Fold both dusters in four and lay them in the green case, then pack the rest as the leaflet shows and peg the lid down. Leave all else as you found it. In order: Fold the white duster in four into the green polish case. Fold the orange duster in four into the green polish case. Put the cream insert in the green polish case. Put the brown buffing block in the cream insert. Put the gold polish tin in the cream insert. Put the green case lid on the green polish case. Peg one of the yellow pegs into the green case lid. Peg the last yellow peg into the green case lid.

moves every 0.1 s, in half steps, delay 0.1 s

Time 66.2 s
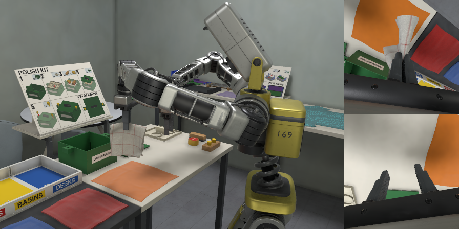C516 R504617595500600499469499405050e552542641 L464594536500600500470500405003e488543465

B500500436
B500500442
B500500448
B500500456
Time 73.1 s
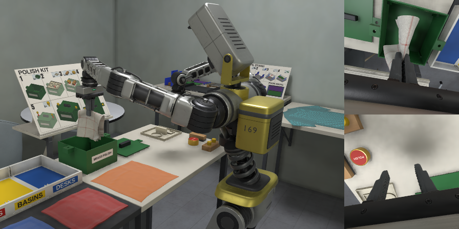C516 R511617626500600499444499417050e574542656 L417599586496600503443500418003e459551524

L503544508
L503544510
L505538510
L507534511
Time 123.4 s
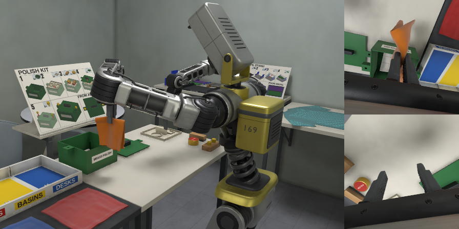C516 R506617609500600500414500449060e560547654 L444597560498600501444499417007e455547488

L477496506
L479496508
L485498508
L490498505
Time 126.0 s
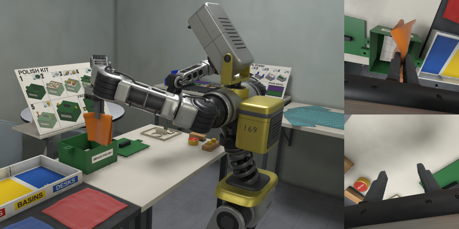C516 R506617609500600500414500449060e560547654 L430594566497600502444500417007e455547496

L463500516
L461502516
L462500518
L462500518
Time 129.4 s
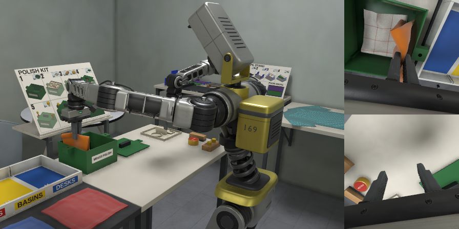C516 R506617609500600500414500449060e560546654 L407619568497600502444500417007e453560511

hold
L498504500
L498510500
L498512500
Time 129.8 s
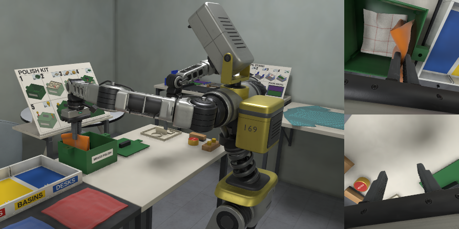C516 R506617609500600500414500449060e560546654 L407619568497600502444500417007e453560511

L500512500
L502510504
L507510509
L510508515
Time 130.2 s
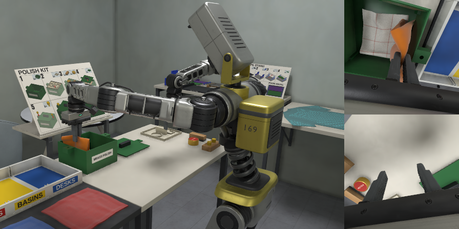C516 R506617609500600500414500449060e560546654 L407622569497600502444500417007e453562511

L512510519
L512510519
L512512517
L512514517
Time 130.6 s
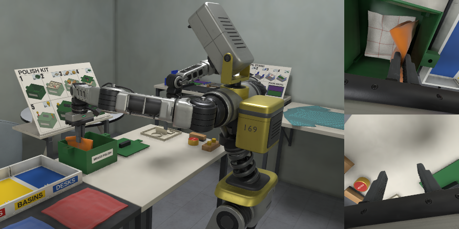C516 R506617609500600500414500449060e560546654 L410624573497600502444500417007e454563514

L512516517
L510516517
L510516517
L512518517
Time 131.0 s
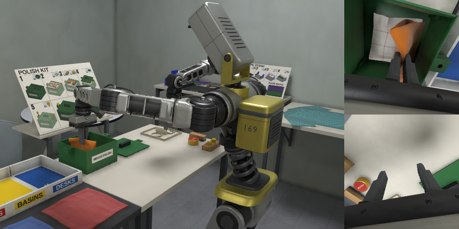C516 R506617609500600500414500449060e560546654 L412627576497600502444500417007e454564516

L512520515
L510520515
L510520517
L510520515
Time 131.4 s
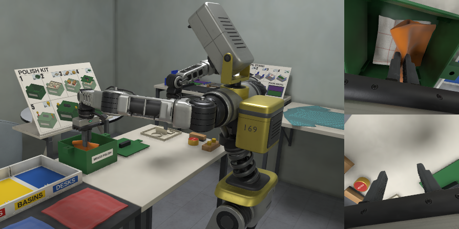C516 R506617609500600500414500449060e560546654 L414631580497600502444500417007e455566518

L509520513
L507520511
L507522511
L507522511
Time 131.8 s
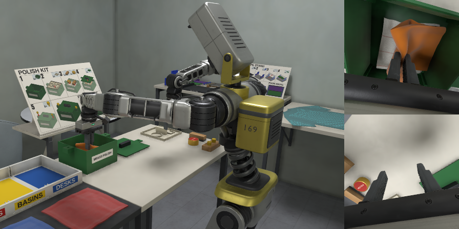C516 R506617609500600500414500449060e560546654 L416636582497600502444500417007e456568521

L505522512
L503520510
L505518508
L505514508
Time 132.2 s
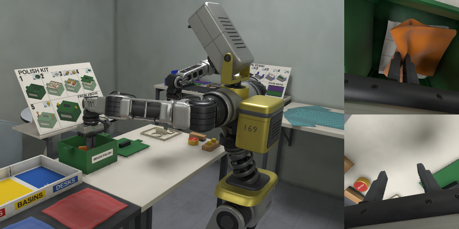C516 R506617609500600500414500449060e560546654 L417640585497600502444500417007e457571524

L505512510
L507510511
L509508513
L509504511
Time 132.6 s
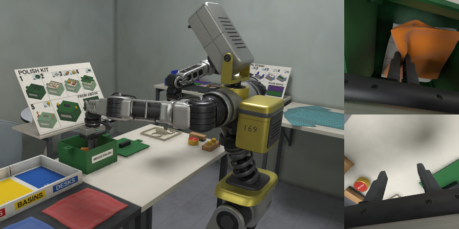C516 R506617609500600500414500449060e560546654 L419643587497600502444500417007e458573525

L507502509
L505502506
hold
hold
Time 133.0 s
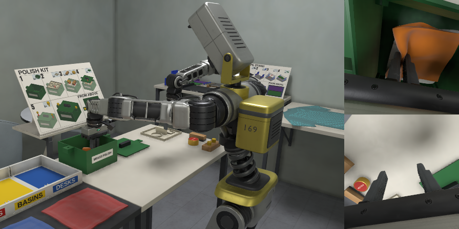C516 R506617609500600500414500449060e560546654 L420643588497600502444500417007e458573527

hold
L498494496
L497488494
L497484492502500500500
L497482490
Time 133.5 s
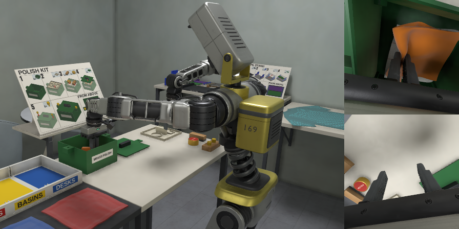C516 R506617609500600500414500449060e560546654 L420642588497600502444500417007e458572526

L493478489
L493474487
L492472485
L490470483
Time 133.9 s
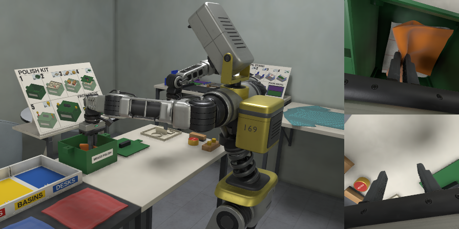C516 R506617609500600500414500449060e560546654 L419637585497600503444501417007e456570523

L488468485
L490468485
L490468483
L490468483
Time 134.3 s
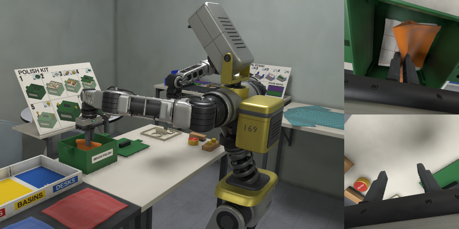C516 R506617609500600500414500449060e560546654 L416630582497600503444501417007e455566519

L488468481
L488468479
L486468477
L484470478
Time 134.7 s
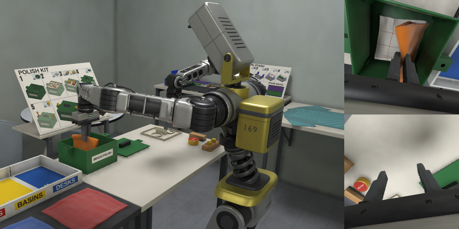C516 R506617609500600500414500449060e560546654 L414623577497600503444501417007e454563516

L484472478
L483480476
L483486474
L483492474
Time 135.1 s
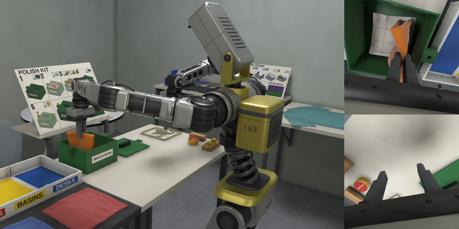C516 R506617609500600500414500449060e560546654 L410618572497600503444501417007e453560512

L483496476
L485498475
L488498477
L488500479
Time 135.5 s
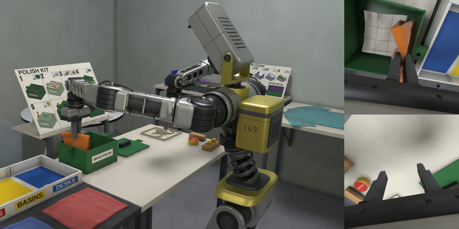C516 R506617609500600500414500449060e560546654 L407617567497600503444501417007e453560509

L488500481
L490500485
L493500491
hold
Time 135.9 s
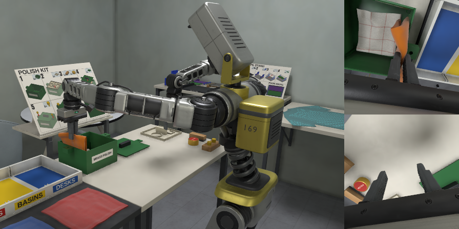C516 R506617609500600500414500449060e560546654 L404617564497600503444501417007e453560507

L500500500
hold
hold
hold
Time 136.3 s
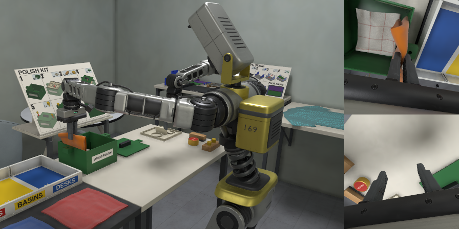C516 R506617609500600500414500449060e560546654 L404617563497600503444501417007e453560507

hold
L498506502
L498512502
L498516502
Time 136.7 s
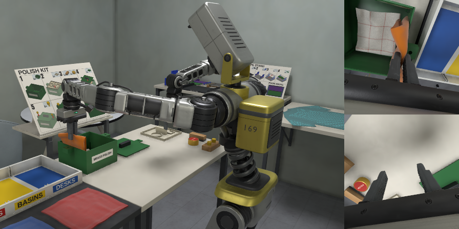C516 R506617609500600500414500449060e560546654 L404618564497600503444501417007e453561507

L498514502
L498514502
L500514504
L505514510
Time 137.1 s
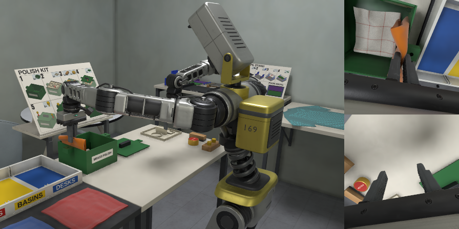C516 R506617609500600500414500449060e560546654 L404621564497600503444501417007e453562508

L510510515
L514508519498500502500e503494508
L514508521
L514510523500500500500
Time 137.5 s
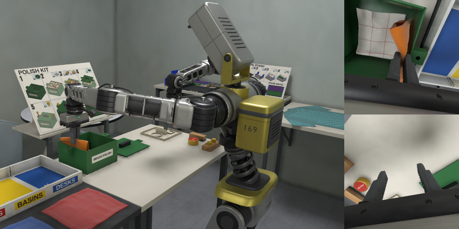C516 R506617609500600500414500449060e560546654 L406623567496600502444499417007e453563510

L514514521
L514514521
L514514521
L514516521
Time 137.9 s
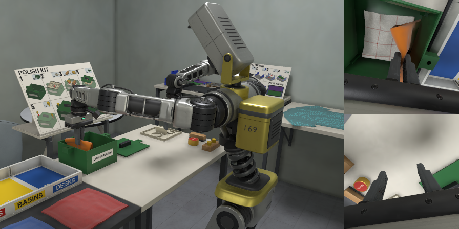C516 R506617609500600500414500449060e560546654 L409626572497600502444500417007e454564513

L512518521
L512520519
L512520519
L512518519
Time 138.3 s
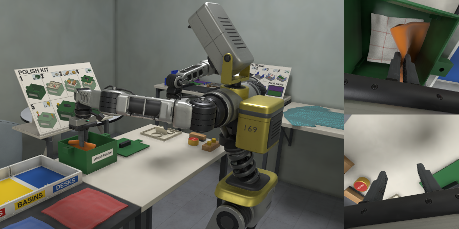C516 R506617609500600500414500449060e560546654 L412630576497600502444500417007e454565516

L512518517
L512520517
L512520517
L510520517
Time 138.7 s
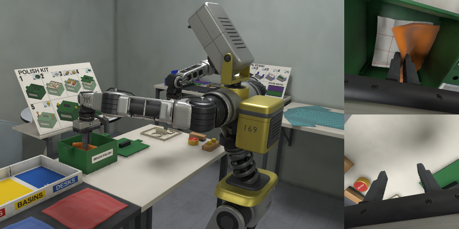C516 R506617609500600500414500449060e560546654 L415634580497600502444500417007e455567518

L508520517
L508522515
L507520513
L507518513
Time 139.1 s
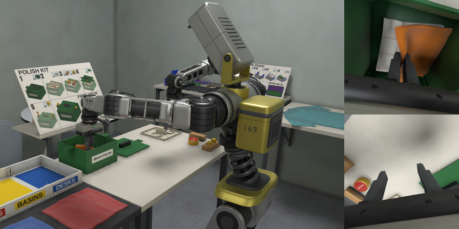C516 R506617609500600500414500449060e560546654 L416638583497600502444500417007e456570522

L509516513
L509514513
L510512515
L507508513
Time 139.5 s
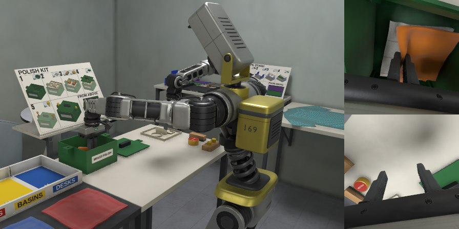C516 R506617609500600500414500449060e560546654 L418642586497600502444500417007e457572524

L507506511
L507506511
L507506511
hold
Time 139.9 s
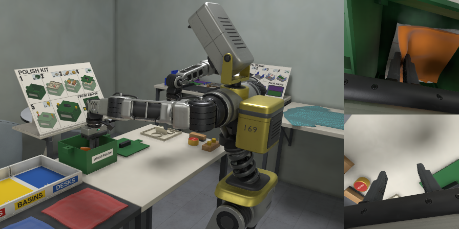C516 R506617609500600500414500449060e560546654 L420643589497600502444500417007e458573527

hold
hold
hold
L505500506500500500509
L509500509500500500514
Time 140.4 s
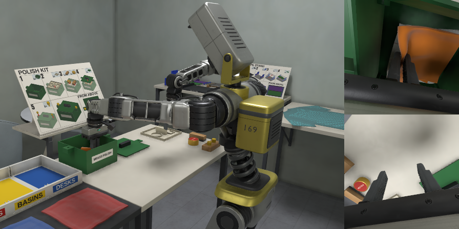C516 R506617609500600500414500449060e560546654 L420643589497600502444500417007e458573527

L509496507
L505490506
L500482504
L502476504
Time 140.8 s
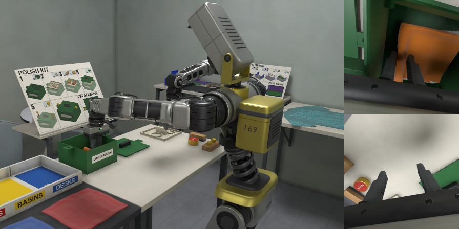C516 R506617609500600500414500449060e560546654 L422642591497600502444500417021e459573528

L502472502
L500472502500500500505
L500472502
L500470502500500498504
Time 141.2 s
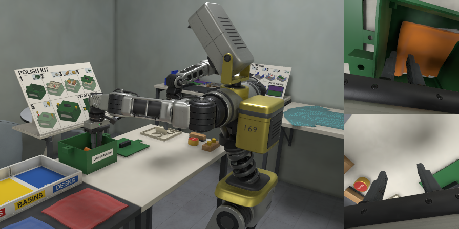C516 R506617609500600500414500449060e560546654 L422636591497600502444500417026e458570528

L502468500
L502468500500500500504
L502466498
L501464494500500500503
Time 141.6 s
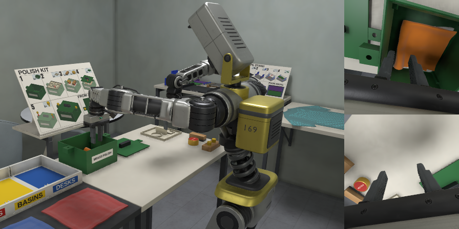C516 R506617609500600500414500449060e560546654 L422629591497600502444500417029e458567527

L503464492
L503466492500500500504
L505470489
L507474487
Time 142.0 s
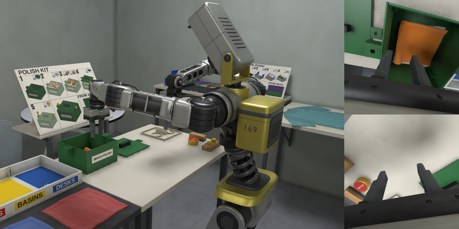C516 R506617609500600500414500449060e560546654 L423621589497600502444500417036e457561524

L509478487500494498500
L509482485500488498504
L510484483498486498500
L512486481498486498500
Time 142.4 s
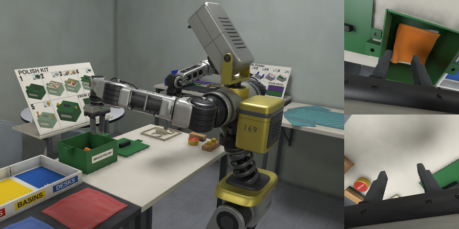C516 R506617609500600500414500449060e560546654 L425617586498600501450500414040e456559519

L512488481500486498500
L512490479500488498503
L512492479500490496500e496486476
L512494481498490496500
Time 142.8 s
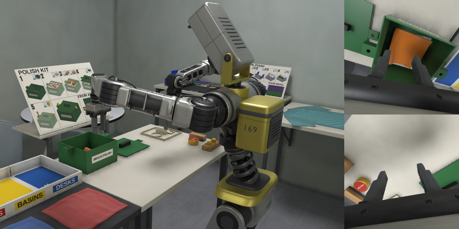C516 R506617609500600500414500449060e560546654 L427615582499600501457500410043e455557515

L512496483498492498500
L511498485500494500500
L505498491500496500500
L502498498500498500504
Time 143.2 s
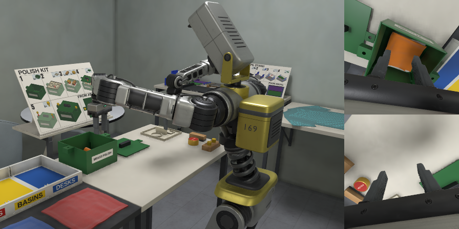C516 R506617609500600500414500449060e560546654 L429614578500600500462500407043e454555510

hold
L500500500500500500497
hold
hold
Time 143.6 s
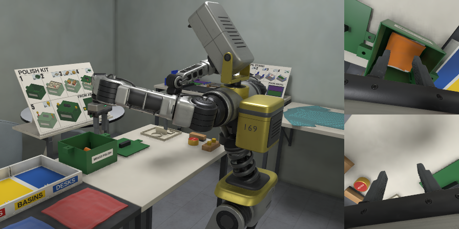C516 R506617609500600500414500449060e560546654 L429614578500600500463500407044e454555510

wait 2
B500500498
B500500491
B500500481
L500500502 B500500470
B500500460
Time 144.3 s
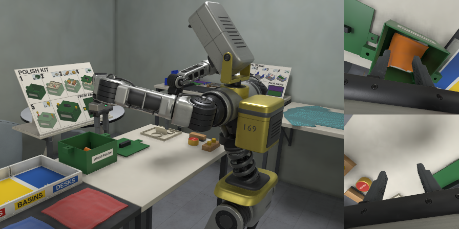C516 R507617610500600500413500451060e563546654 L430614582500600500460500408044e453555513

L502500502 B500500451
R502500500 L502500502 B500500443
B500500436
L500500502 B500500430
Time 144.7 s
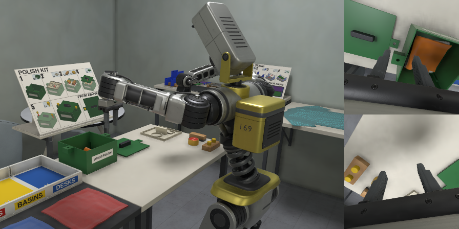C516 R519617618500600500407500464060e580546653 L439614601500600500448500415044e451555530

R500500502 B500500426
B500500422
B500500419
B500500418
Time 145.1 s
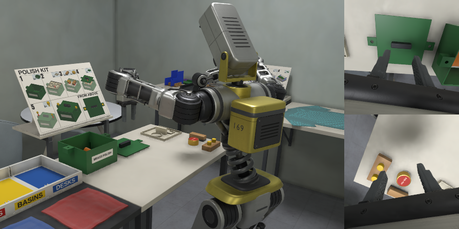C516 R541617628500600500401500488060e612546646 L459614631500600500428500430044e455555563

B500500419
B500500421
B500500424
B500500429
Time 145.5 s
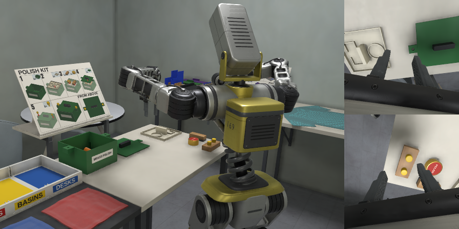C516 R561617631499600500400499509060e631546636 L481614652500600500415500447044e461555582

B500500434
B500500441
B500500449
B500500457
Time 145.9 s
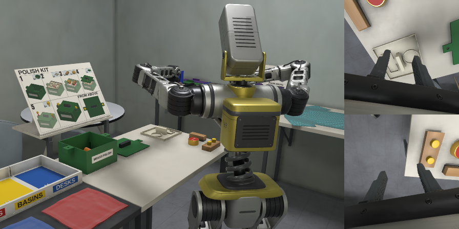C516 R580617631499600500404499529060e650546621 L506614666500600500406500465044e473555603

B500500466
R498500500 L498500498 B500500477
B500500488
L496500500
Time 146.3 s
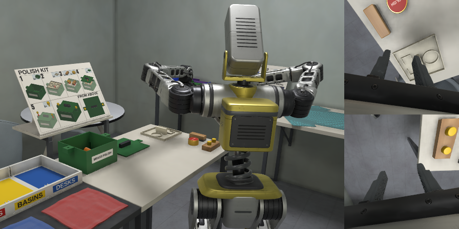C516 R590617629499600500408499539060e659546612 L521614672500600500403500475044e481555613

hold
hold
hold
R512500495 L494500503500496500500
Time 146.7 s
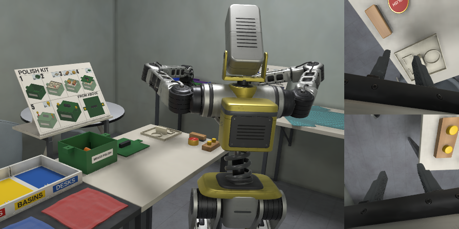C516 R590617629500600500408500539060e659546612 L521614672500600500403500475044e480555612

R523498490 L487500507500490500500
R533498487 L481500510500486500500
R537496484 L479502510500484500500
R542496482 L475504511500480500500
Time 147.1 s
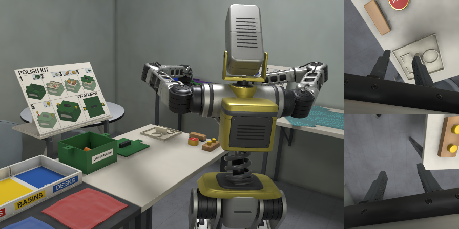C516 R594616627499600500408499539060e663546609 L518614674500600500405500469044e480555612

R546496477 L473506511500478500500
R550498475 L469508513500476500500
R554496474 L467510515500476500500
R556496474 L468512517500476500500
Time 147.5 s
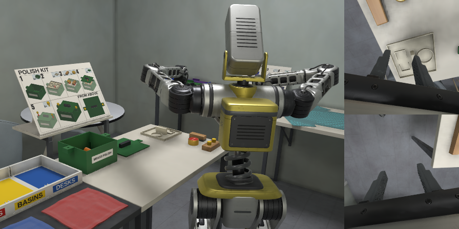C516 R604616622499600500408499539060e672548602 L513615676500600500411500455044e479556612

R556496474 L469512515500474500500
R556496474 L469514513500474500500
R558496474 L467516513500474500503
R558496474 L467520513500476502500
